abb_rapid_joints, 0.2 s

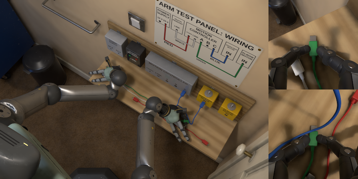R joints 42 1 -65 52 41 -84 150, 682 -134 18, 42 -54 -73, -75 -66 6, 9, tips 0 -15 144, 23 103 128, 0 13 146, -23 102 129. L joints 36 22 -61 67 64 -94 139, 614 356 18, 20 65 -73, 94 -35 -5, 9, tips 0 15 143, 23 -104 128, 0 -12 145, -23 -103 129. Torso joints 821. Base. Camera 227 -324 1395, 26 33 -91, 71 -70 -5
T_ROB_R: MoveAbsJ [41.7,0.6,-65.3,52.1,41.2,-84.4,150.4], vmax, fine, tool0;
T_ROB_R: g_MoveTo 9.5;
T_ROB_R: Set_thumb [0.0,-14.5,143.7];
T_ROB_R: Set_index [23.0,103.3,128.3];
T_ROB_R: Set_middle [0.0,12.6,145.8];
T_ROB_R: Set_ring [-23.0,102.5,129.0];
T_ROB_L: MoveAbsJ [35.8,22.0,-61.4,66.8,63.6,-94.4,139.0], vmax, fine, tool0;
T_ROB_L: g_MoveTo 9.4;
T_ROB_L: Set_thumb [0.0,14.8,143.2];
T_ROB_L: Set_index [23.0,-103.7,127.9];
T_ROB_L: Set_middle [0.0,-12.3,145.2];
T_ROB_L: Set_ring [-23.0,-102.7,129.1];
Set_torso [820.8];
Set_base [0.0,0.0,0.0];

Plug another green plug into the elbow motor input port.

T_ROB_R: MoveAbsJ [42.0,2.3,-66.5,55.5,42.5,-86.6,149.1], vmax, fine, tool0;
T_ROB_R: g_MoveTo 0.0;
T_ROB_R: Set_thumb [0.0,11.6,129.9];
T_ROB_R: Set_index [23.0,102.5,129.1];
T_ROB_R: Set_middle [0.0,-26.1,119.7];
T_ROB_R: Set_ring [-23.0,102.4,129.1];
T_ROB_L: MoveAbsJ [36.7,23.8,-63.5,69.7,64.9,-96.7,138.7], vmax, fine, tool0;
T_ROB_L: g_MoveTo 0.0;
T_ROB_L: Set_thumb [0.0,-9.8,129.8];
T_ROB_L: Set_index [23.0,-104.1,127.5];
T_ROB_L: Set_middle [0.0,24.6,120.6];
T_ROB_L: Set_ring [-23.0,-102.5,129.4];
